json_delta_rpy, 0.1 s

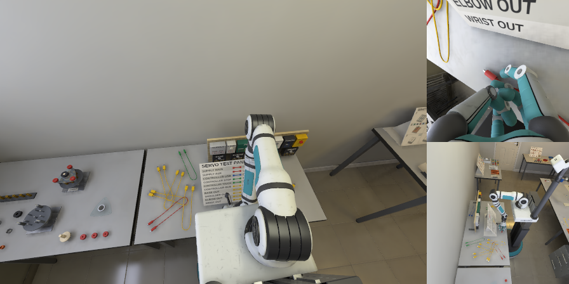R 239 97 818, 6 50 -87, -67 -62 -40, 23, tips 0 31 89, 19 -6 146, -1 -8 126, -11 15 147, 16 5 106. Base. Camera 15 176 1876, 59 -9 -80, -14 -99 0

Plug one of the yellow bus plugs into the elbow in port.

{"arm": {"position": {"x": 1.0, "y": 0.1, "z": 8.0}, "rotation": {"roll": 0.5, "pitch": 0.1, "yaw": 1.0}, "grip": 0.19, "ring": {"ring_x": -0.6, "ring_y": 1.8, "ring_z": 0.0}}}
